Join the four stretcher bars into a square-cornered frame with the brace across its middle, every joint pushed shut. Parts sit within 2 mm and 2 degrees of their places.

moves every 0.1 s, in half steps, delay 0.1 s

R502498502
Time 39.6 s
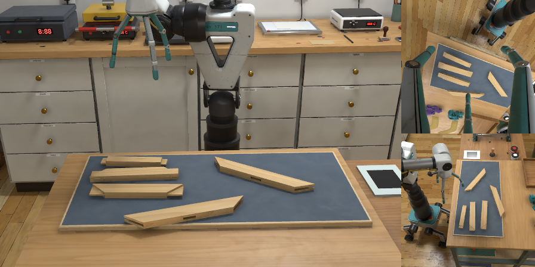C526 R463596565501600500599499487175t500404700i583548700m417548700e416508640

hold
R498494504
R495490507498502500500
R487484509496504498500
R479480512496504496500
R471474515494506497500
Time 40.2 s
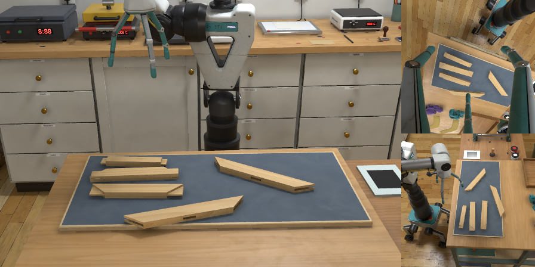C526 R461594566502600498599498486175t500404700i583548700m417548700e414508643

R464470520493506495500
R460466524493508495500e453532555
R455464531491508493500
R451464535491508491500
R448466539491508489500
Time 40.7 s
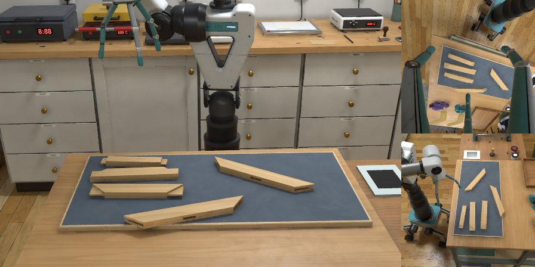C526 R452588570507599492598492481175t500404700i583548700m417548700e406515654

R448468543489508487500e437570571
R448470545489506487500e432582569
R450476547489504487500e432592565
R455480549490502485500e433602559
R459486548490500483500e435614551
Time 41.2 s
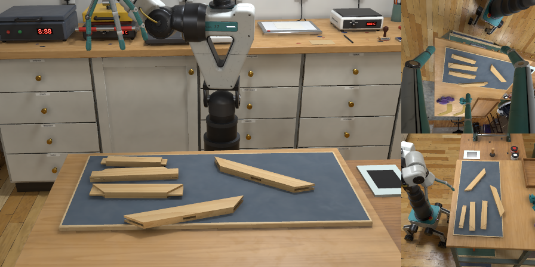C526 R442583578515598484596481478175t500404700i583548700m417548700e395527666

R462492546490498483500e435624538
R470498541488494483500
R477504536488490483500
R487508531488486485500
R496510524488484485500
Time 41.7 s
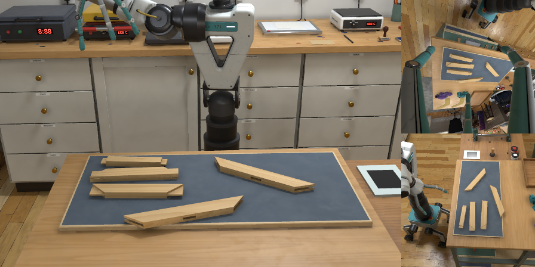C526 R436582586529593477593467483175t500404700i583548700m417548700e383551674

R506510516489480487500
R517510508489476491500
R524508502489472495500e477622406
R534504495488468497500e485608383
R541498488488466501500e493598366
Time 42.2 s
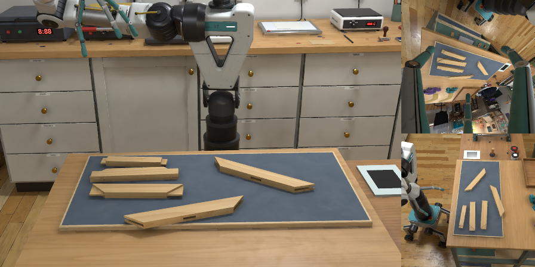C526 R437584588540588474591459501175t500404700i583548700m417548700e375577664

R552496477490466501500e504570361
R561498466496468500500e512540374
R571500461502472500500e517516388
R575502461506474501500e520498400
R576500460509474505500e523482405
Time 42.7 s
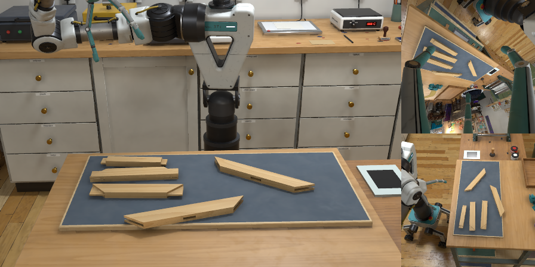C526 R448585583545587481588459523175t500404700i583548700m417548700e376591636

R577500464507474509500e526470413
R577500470507476513500e528458419
R576500474506478516500e531454425
R574498479506480518500e533450428
R568498481504482520500e536442436
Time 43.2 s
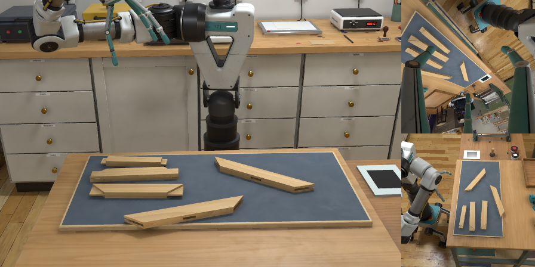C526 R463586576540591494586464536175t500404700i583548700m417548700e382584615

R565498484502484524500e537434444
R559500488502486524500e538432452
R553500491503488526500e536432460
R545502492500490524500
R537500492500492524500e532440475
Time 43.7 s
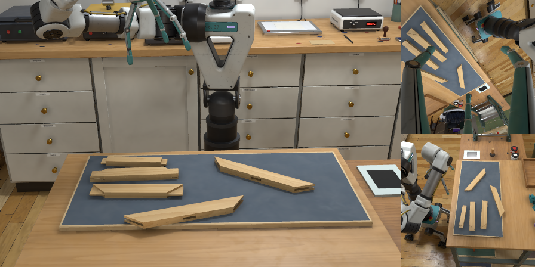C526 R474587573525597500587478544175t500404700i583548700m417548700e391570601

R534500495500494524500e528442481
R528500495498496522500e527442489
R524500498498498520500e525450491
R518500496498498518500e522458494
R514500499499500514500e516466498
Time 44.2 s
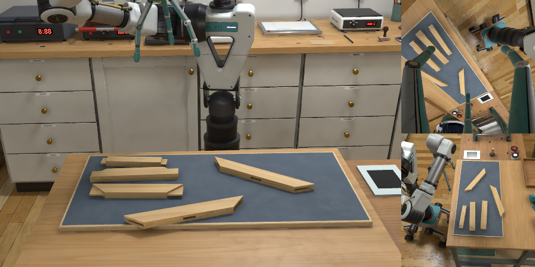C526 R479587572508600501588493548175t500404700i583548700m417548700e400556595

R512500499499500512500e514476497
R510500499499500508500e508482501
R506498499499500506500
hold
hold
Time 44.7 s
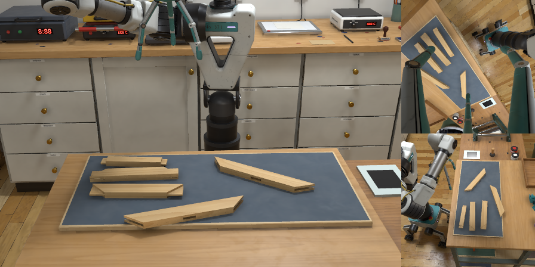C526 R480588571501600500588499548175t500404700i583548700m417548700e403551595

hold
hold
hold
R506496503
hold
R506496503
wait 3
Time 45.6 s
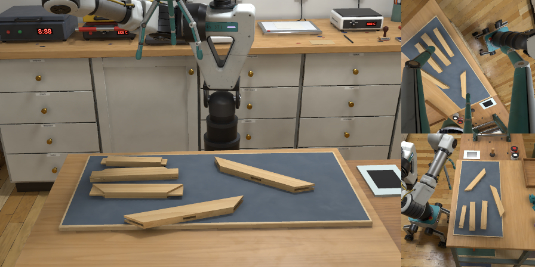C526 R481587571501600500588499548175t500404700i583548700m417548700e403551595

R502504502
R502516502e495528492
R502530500e496546484
R502544500e496560480
R502554498502500502500e496570476
R502564500e493578475
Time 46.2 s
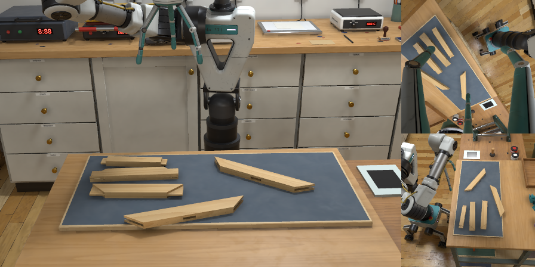C526 R480592571501600500588499548175t500404700i583548700m417548700e403556592

R504564500e493580473
R504562500e491578473
R504562500e491576473
R502560502502498500500e491576473
R502558502e491574473
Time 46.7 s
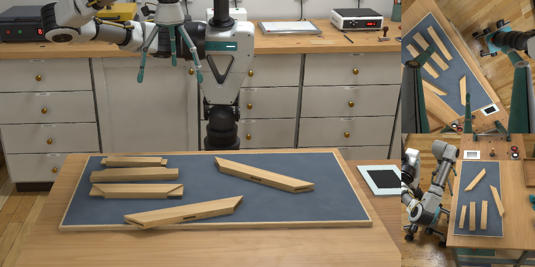C526 R480605570501600501588499548175t500404700i583548700m417548700e403571586

R502560502e491576471
R502560502e493576469
R502556500e493570471
R502554500e493568471
R504552502e493566471
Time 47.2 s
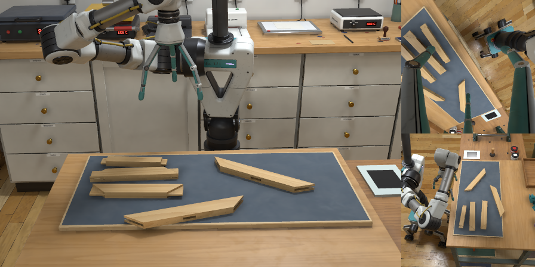C526 R480618570501600502588498548175t500404700i583548700m417548700e402585580

R504550502e493564471
R504552502e493564469
R502554504e493568469
R502550504e493564471
R502542504e493554475
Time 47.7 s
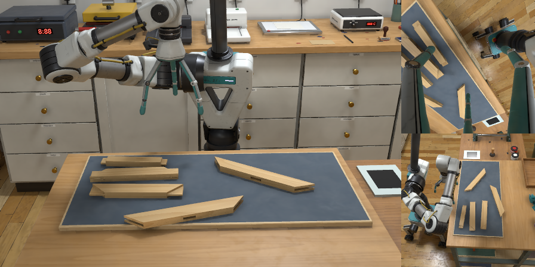C526 R480630570501600502588498548175t500404700i583548700m417548700e402599571

R502544504e493554475
R502546504e495556472
R502544504500500500500e495554472
R503538506498500500500e497550472
R505530508e499544472
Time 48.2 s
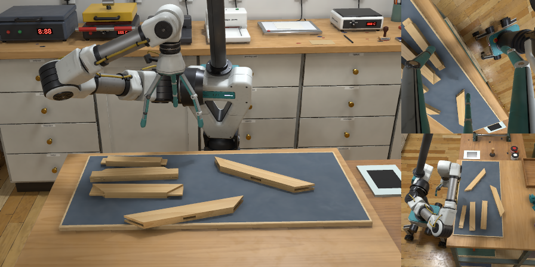C526 R480639570501600502588498548175t500404700i583548700m417548700e402607567

R505520506e498534480
R503508506498500500500
R503500508
hold
hold
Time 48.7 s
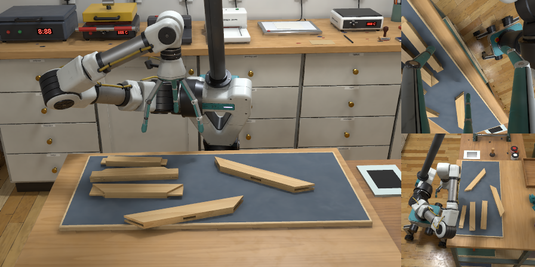C526 R481643571501600500588499548175t500404700i583548700m417548700e403611563

hold
hold
R525500486500496500500t500501500i499500500m501500500e504492500
R549500465500490500500t500507500i494497500m506497500e520468498
R583502442500480500500t500512500i490494500m510494500e538444494
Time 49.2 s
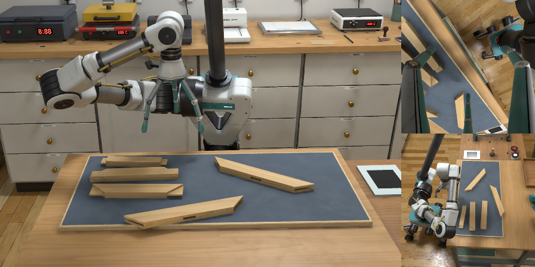C526 R481643571501600500587499549175t500404700i583548700m417548700e403611563

R605504427500474500500t500511500i490494500m510494500e556428493
R618510416500470500500t500511500i491494500m509494500e577444470
R622512410500470500500t500511500i491495500m509495500e593470449
R625514405498470498500t500511500i491495500m509495500e602492436
R628514407498470498500t500511500i490495500m510495500
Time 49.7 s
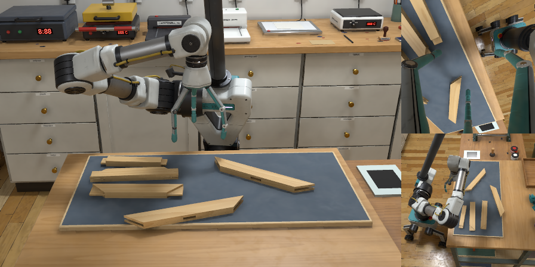C526 R503645554500600502576499564139t500425700i566538700m434538700e422598556

R626510407498468498500t500511500i490495500m510495500
R625508405498468498500t500511500i490494500m509494500
R623508406498468498500t500511500i491494500m509494500
R620508412498470498500t500511500i490494500m510494500
R603518428498474498500t500511500i490494500m510495500
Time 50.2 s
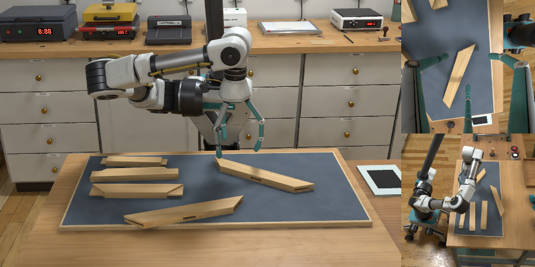C526 R526647537500600502562499578107t500441700i552530700m447530700e442599546

R581528444498480498500t500501500i499500500m501500500
R549524467t500505499i493496499m507496499
Rt500502500i498499500m502499500
Rt500505500i496497500m504497500
R504500500t500504500i496497500m504497500
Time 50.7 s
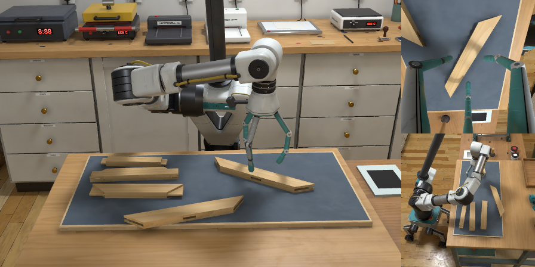C526 R541651526500600502551499586084t500451699i542524699m458525699e457601542

Rt500508499i490494499m510494499
Rt500499500i500501500m501500500
R502508502t500497500i503502500m497502500
R502526500
R502540500t500499500i502501500m498501500
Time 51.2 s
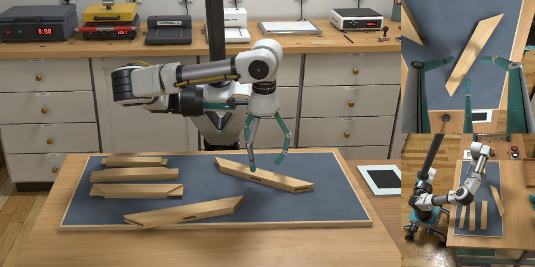C526 R542652525501600501551499586079t500453699i540523699m460523699e457602541

R502546498
R504538500
R504528500
R502516500
hold
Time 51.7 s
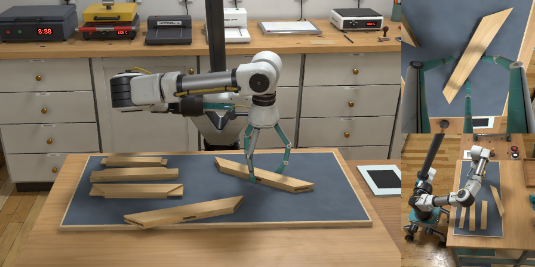C526 R542659525501600501551499586081t500453699i540523699m459523699e456606540

hold
R502500502
Rt500506500i495497500m505497500
Rt500511500i490494500m510494500
Rt500512500i490494500m510494500
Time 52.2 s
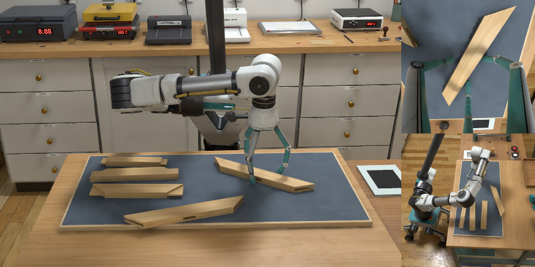C526 R542661525501600501551499586075t500456699i538522699m462522699e456606539

Rt500512500i490494500m510494500
Rt500512500i490494500m510494500
Rt500501500i499499500m501499500
Rt500504499i496497499m504496499
Rt500508497i493494497m507494497
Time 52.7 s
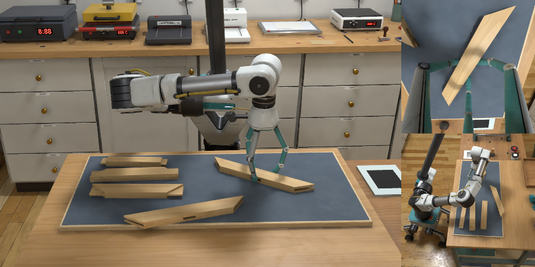C526 R542661525501600501551499586051t500467700i527517700m473517700e456606539

R502492502
R500480502t500511498i493493498m508492498
R500462502t500510498i492493498m507494498
R502442502
R502442502i494494499
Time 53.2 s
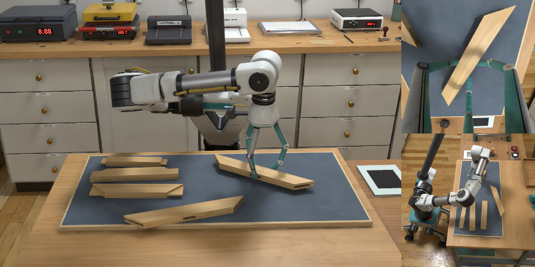C526 R541657525501600501551499586045t500468699i522516698m477516698e456605540

hold
R502480502t500509499i497493499m504493499
hold
hold
hold
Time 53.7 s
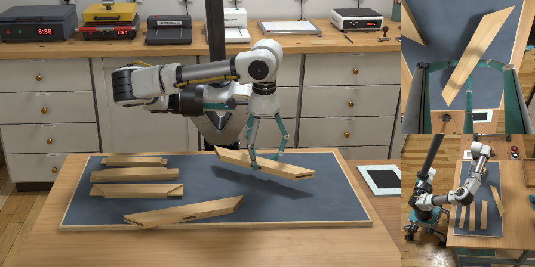C526 R542651525501600501551499586044t500468699i522515699m478516698e457602541

R495478527500484500500e491486507
R487462554500464500500t500510498m502493499
R475474593500440500500
R469502618500424500500e451492513
R469528614500428502500i497492499m503492499
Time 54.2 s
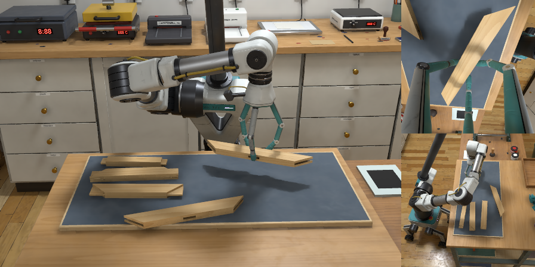C526 R539647534501600501532499595044t500467699i522515699m478515698e455599543

R475538591500442502500
R486548558500464502500
R493556529502482500500
R499550512
R502538504t500508499i498494499m502494499
